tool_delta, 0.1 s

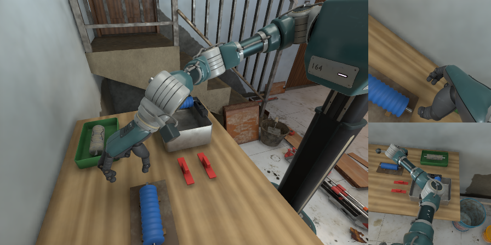R -141 344 279, -5 100 -2, -96 -5 -29, 62, tips 15 8 125, 24 85 126, 6 85 125, -10 40 66, -22 39 59. Camera 432, -1 57 82, 100 1 0

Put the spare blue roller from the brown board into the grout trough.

R553477497504500501501t500500500i500500500m500500500r500500500l500500500
